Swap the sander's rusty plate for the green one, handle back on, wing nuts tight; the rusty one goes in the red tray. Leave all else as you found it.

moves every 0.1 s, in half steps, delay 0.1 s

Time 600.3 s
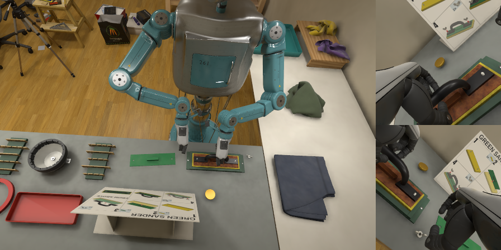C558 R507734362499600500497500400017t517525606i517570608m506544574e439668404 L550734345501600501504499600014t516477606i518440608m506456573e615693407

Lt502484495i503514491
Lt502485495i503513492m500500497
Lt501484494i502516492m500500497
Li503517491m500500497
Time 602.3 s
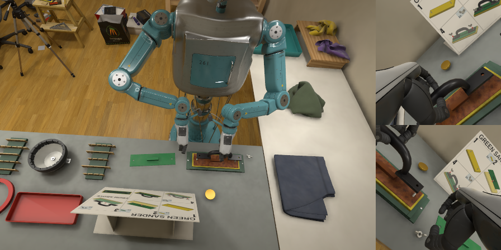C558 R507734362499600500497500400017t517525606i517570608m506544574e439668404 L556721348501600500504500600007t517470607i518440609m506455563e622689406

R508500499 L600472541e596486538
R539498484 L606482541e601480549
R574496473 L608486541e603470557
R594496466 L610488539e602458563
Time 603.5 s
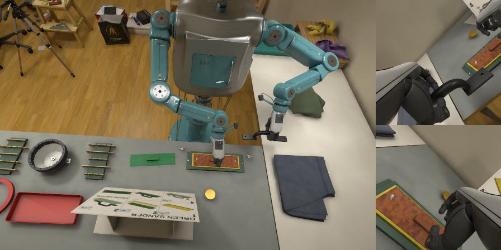C558 R549739346499600500497500400017t517525606i517570608m506544574e482673393 L608713368501600501504499600007t517470607i518440609m506455563e669661437

R502510500
hold
hold
R500522502t500502500i500497500 Lt501486491i504521485
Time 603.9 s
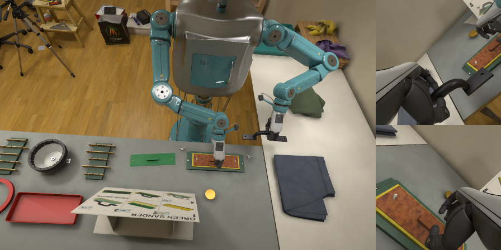C558 R549740346499600500497500400017t517525606i517570608m506544574e482673393 L608713368501600501504499600007t517470607i518440609m506455563e669661437

R502542502i500497499 Lt502484491i505522485
R502538502t501509498i501491497m500500498
R500524500t500501500i500499500m499500500
Rt501507498i501493498m500500498
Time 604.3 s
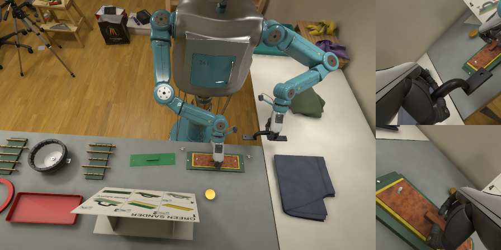C558 R550746347499600500497500400009t517530605i518564606m506544573e484677395 L608713368501600501504499600007t517470607i518440609m506455563e669661437

Rt500497501i500503502m500500501
R500500500t500497501
Ri500497502
Ri500495501
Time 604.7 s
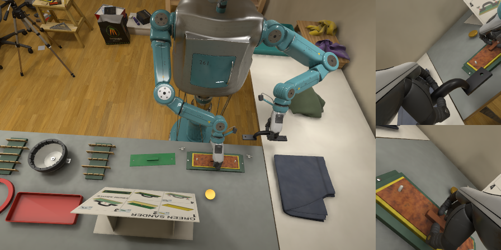C558 R549747347499600500497500400011t517527606i518563608m506543574e484677395 L608713368501600501504499600007t517470607i518440609m506455563e669661437

Ri500495500
Ri501494500
hold
Ri501494500
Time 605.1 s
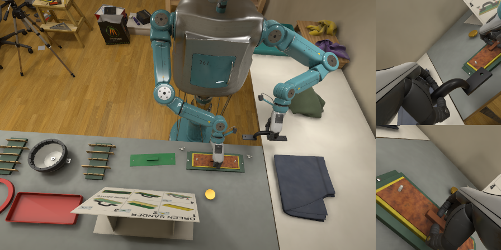C558 R549747347499600500497500400009t517527606i519557608m506543574e484677395 L608713368501600501504499600007t517470607i518440609m506455563e669661437

Ri500499499
Rt500506498i500495496m500500499
Rt501513495i502490492m500500497
Rt502519492i504484489
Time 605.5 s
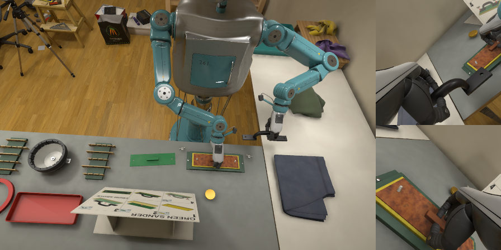C558 R549747347499600500497500400004t517531606i519556607m506544572e484677395 L608713368501600501504499600007t517470607i518440609m506455563e669661437

Rt502518491i504482488m500500497
Rt503519489i505479486m500500497
Rm500500497 Lt501484490
Ri505478484m500500497
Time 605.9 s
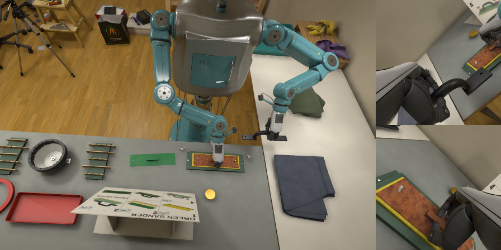C558 R549746347499600500497500400003t517532607i518556609m506544568e484677395 L608712368501600501504499600007t517470607i518440609m506455563e669661437

Rm500500497
hold
Rm500500497
R500502500
R498496500
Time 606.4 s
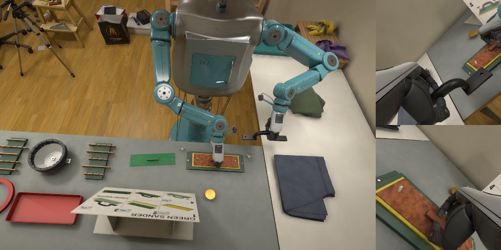C558 R549746347499600500497500400003t517532607i519556609m506544564e484677395 L608713368501600501504499600006t517469607i518440609m506455563e669661437

R498486500m500501498
R500472500
R500464500
R500466500
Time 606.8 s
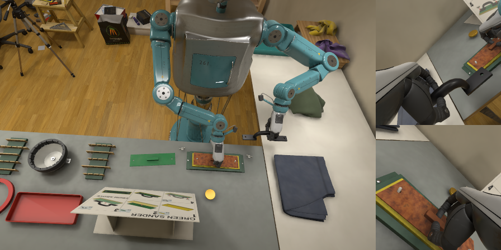C558 R549743347499600500497500400003t518532608i519556609m506545563e482675394 L608713368501600501504499600006t517469607i518440609m506455563e669661437

R500474500
R500484500
Re500492496
R500498500
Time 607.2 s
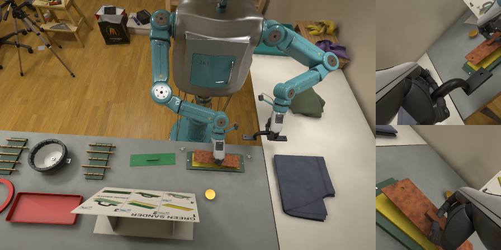C558 R549739347499600500497500400003t519532608i519556609m506545563e482673393 L608712368501600501504499600006t517469607i518440609m506455563e669661437

hold
Lt500485491
R490478499
R468440498
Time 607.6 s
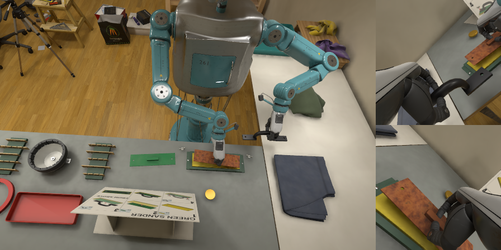C558 R549739347499600500497500400003t519532608i519556609m506545563e481673393 L608713368501600501504499600006t517469607i518440609m506455563e669661437

R438430494e429464485
R411452488500498500500e408468494
R393478485500496500500t500518487e397476509
R385490483500496500500e397480519
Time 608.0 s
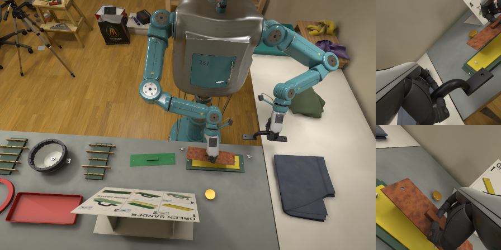C558 R534727345500600499498499400003t519532608i519556609m506545563e462667392 L608713368501600501504499600006t517469607i518440609m506455563e669661437

R385490483500496500500e402478526
R387490483500496500500e408476532
R387488485500496500500e413474537
R387490487500496500500e417474541
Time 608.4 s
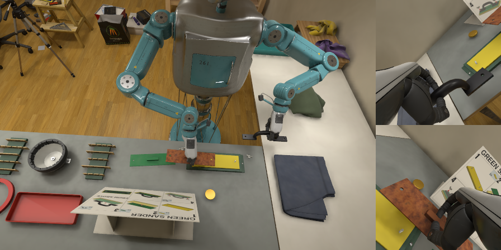C558 R510726341500600499501499400003t518532608i519556609m506545563e442662399 L608712368501600501504499600006t517469607i518440609m506455563e669661437

R387490487500496500500e425474545
R387490487e433474548
R389490487500496500500e441472546
R389492487e447474545
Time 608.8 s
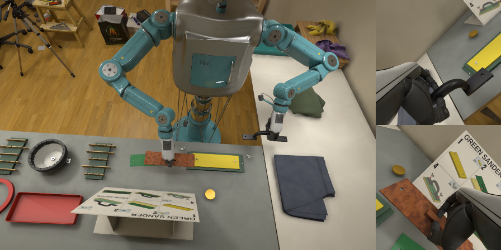C558 R486724338500600499504499400003t518533608i519556609m506545563e427656409 L608712368501600501504499600006t517469607i518440609m506455563e669661437

R389490485500496500500e453474543
R389490487e459476541
R399492487498498500500e470478536
R419492489498498502500
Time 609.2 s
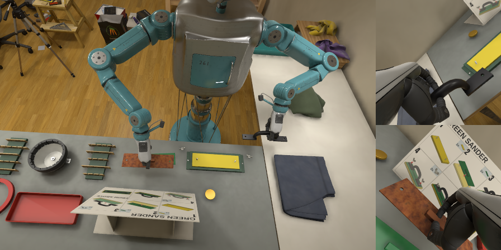C558 R459723335500600499507499400003t518533608i519556609m506545563e419651417 L608712368501600501504499600006t517469607i518440609m506455563e669661437

R446492493500498502500
R476496496
hold
hold
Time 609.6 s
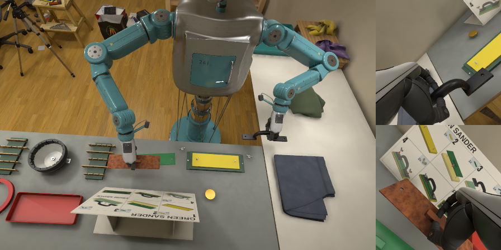C558 R452722334499600499508499400003t518533608i519556609m506545563e417650419 L608713368501600501504499600006t516469607i518440609m506455563e669661437

R502498502
hold
hold
R500498502
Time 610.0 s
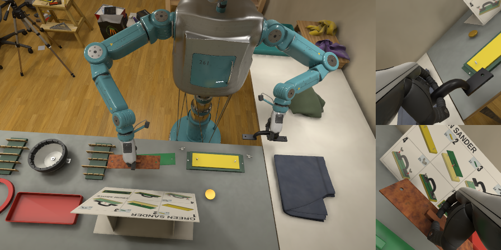C558 R452722334499600499507499400003t518533608i519556609m506545563e417650419 L608713368501600501504499600006t516469607i518440609m506455563e669661437

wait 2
Ri505478482
hold
B500499500
B501495500
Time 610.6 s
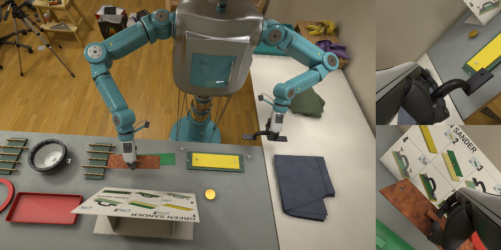C558 R452722334499600499507499400003t518533608i519556609m506545563e417650419 L608713368501600501504499600006t516469607i518440609m506455563e669661437

B504486500
R498500500 B508476500
B511467500
B513460500
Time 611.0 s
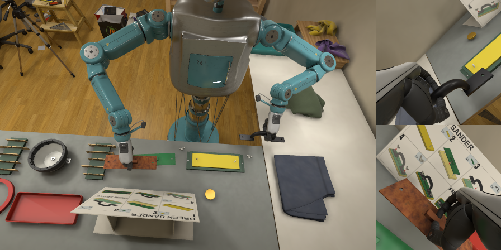C558 R443722331499600499507499400003t518533608i519556609m506545563e407650417 L599713366501600501504499600006t516469607i518440609m506455563e659661434

B515453500
B517447500
B518442500
B519439500
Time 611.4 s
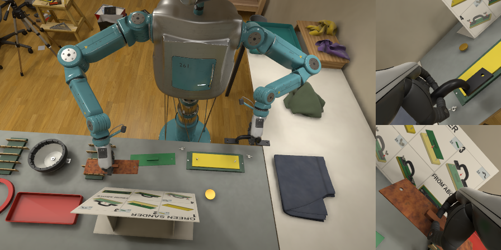C558 R422722326499600498507499400003t518533608i519556609m506545563e384650410 L578713360501600501504499600006t516469607i518440609m506455563e636661428

B520438501
B520438501
B519439500
B518442500
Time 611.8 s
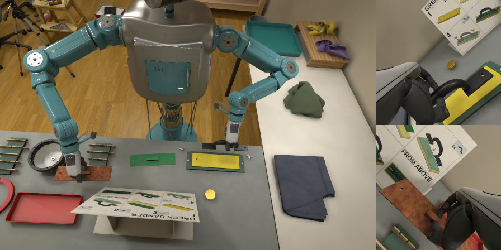C558 R391722317499600499508499400003t518533608i519556609m506545563e355650402 L546713351501600501504499600006t516469607i518440609m506455563e607661420

B517446500
B516452500
B513459500
B510467500
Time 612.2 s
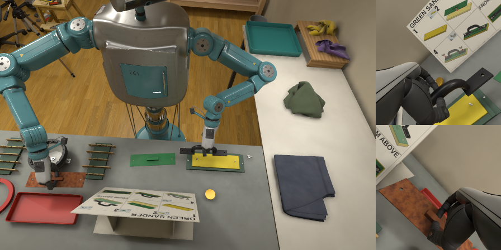C558 R370722311499600499508499400003t518533608i519556609m506545563e333650396 L526712346501600501504499600006t516469607i518440609m506455563e585661414

B508475500
B505484500
R504496500t499518488i505478481 B502493500
Lt500485491i505522484
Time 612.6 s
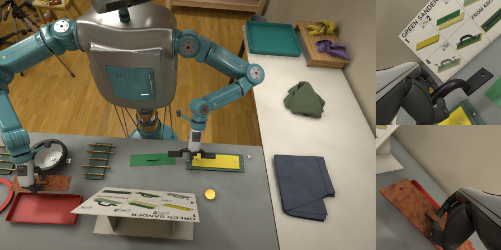C558 R360722308500600499508499400003t518533608i519556609m506545563e325650394 L516713343501600501504499600006t516469607i518440609m506455563e577661412

hold
hold
hold
R496524466498510500500
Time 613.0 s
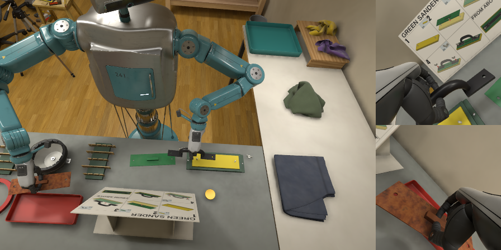C558 R361722309499600499508499400003t516533608i519556610m506545563e325650394 L516713343501600501504499600006t515469607i518440609m506455563e577661412

R496550434496520498500
R497562420496524498500
R497562426494524498500
R497562448494518498500
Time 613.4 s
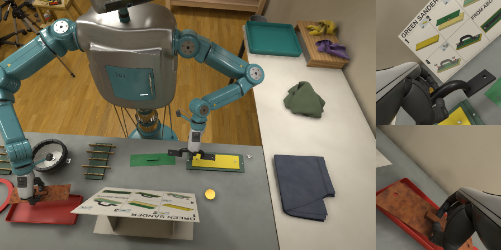C558 R360733295500600497494497400003t516533607i519556610m506545563e337659383 L516713343501600501504499600006t515469607i518440609m506455563e577661412

R498562470496510500500
R499556484
R498548494
R498534500
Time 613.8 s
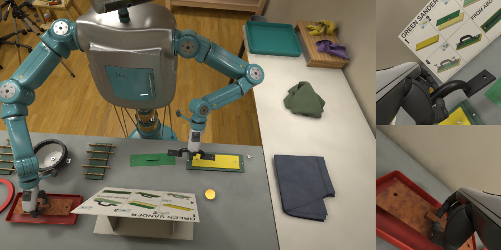C558 R360746289501600495488495401003t516533607i519556609m506545563e346666379 L516713343501600501504499600006t515469607i518440609m506455563e577661412

R500524502t502514493i504482487
Rt500505497i501493496
Rt500499500i500501500
R500496500t500499500
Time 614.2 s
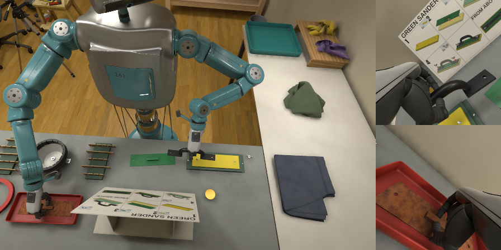C558 R360750289501600494487495401003t516533608i518556610m506545563e347668378 L516713343501600501504499600006t515469607i518440609m506455563e577661412

R500492500t500498500i500502500
R500486500t500497499i500502499e492486497
R500476500t500494501i499507499m500500502
R500448500t501495500i499508499m500499506
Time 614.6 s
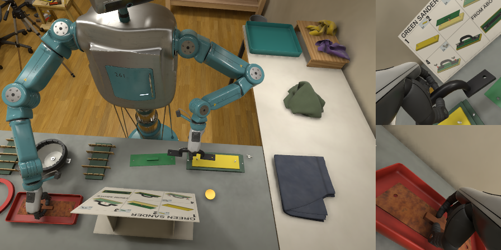C558 R360748289501600494488494401007t516530607i518559609m506545563e346666378 L516713343501600501504499600006t515469607i518440609m506455563e577661412

R500422504t501499499i499506499
R507412518502498500500i500502499m500500506
R516420535502496500500t501502499m500500506
R530448556502492500500m500500505 Lt503485492
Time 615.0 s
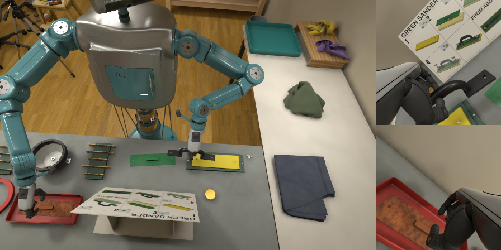C558 R361730293500600495489495401013t517527607i518566608m506544571e336658383 L516713343501600501504499600006t515469607i518440609m506455563e577661412

R541476577504486500500t500498500i499503500e460478537
R547494585506486500500t500497500e466486536
R548500587506486500500t500497500m500500501e472494532
R550506587506486500500e476498531
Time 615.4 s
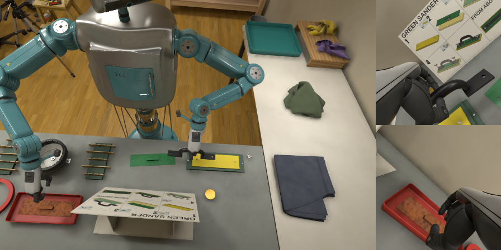C558 R370727310500600497498497400016t517525607i517569608m506544574e328655391 L516713343501600501504499600006t516469607i518440609m506455563e577661412

R547502581506486500500
R536500564504490500500
R525500546504492500500
R512502525
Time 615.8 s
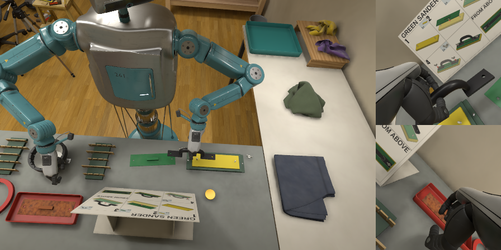C558 R378727323499600499505499400017t517525607i517569608m506544574e325654396 L516713343501600501504499600006t516469607i518440609m506455563e577661412

hold
hold
R500498500500500500500
hold
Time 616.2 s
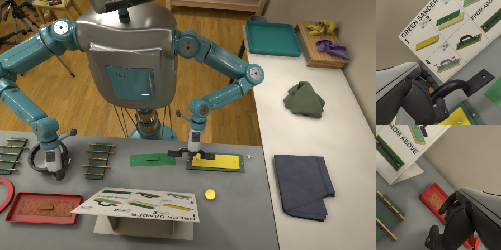C558 R379727325499600500507500400017t517525607i517569608m506544574e325654396 L516713343501600501504499600006t516469607i518440609m506455563e577661412

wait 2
R500500498
L502498500
R502500498
hold
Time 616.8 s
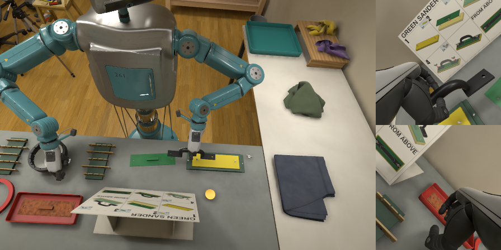C558 R379727325499600500507500400017t517525607i517569608m506544574e325654396 L517712343501600501504499600006t516469607i518440609m506455563e577661412

hold
hold
B499503500
B497509500
B495519500
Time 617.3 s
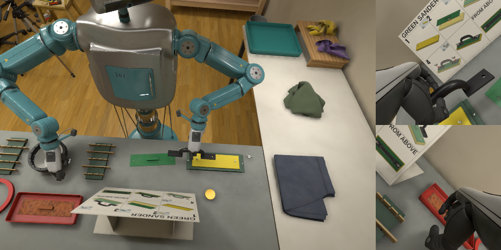C558 R380727325500600500507500400017t517525607i517569608m506544574e327655396 L518712343501600501504499600006t516469607i518440609m506455563e579661412

B492528500
B489537500
B487545500
L502500502 B485551500
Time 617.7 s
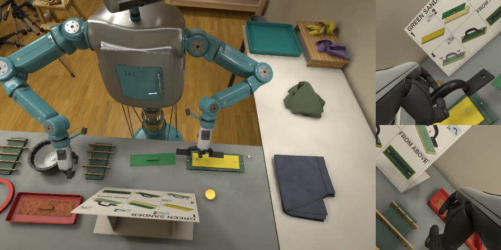C558 R393727329499600500507500400017t517525607i517569608m506544574e343654400 L531712347501600501504499600006t516469607i518440609m506455563e595661416

B484556500
B483560500
B482562500
B481562500
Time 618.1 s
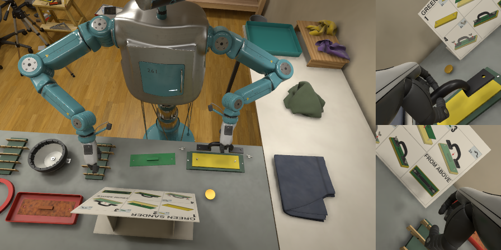C558 R423727336499600500507500400017t517525607i517569608m506544574e370655407 L561712354501600501504499600006t516469607i518440609m506455563e622661423

B482562500
B483560500
B484556500
B485551500
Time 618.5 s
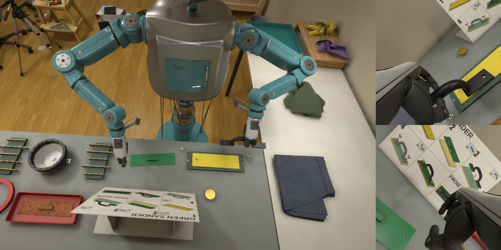C558 R448727342499600500507500400017t517525607i517569608m506544574e397655414 L586712361501600501504499600006t516469607i518440609m506455563e649661430

B487545500
B489538500
B491530500
B494521500
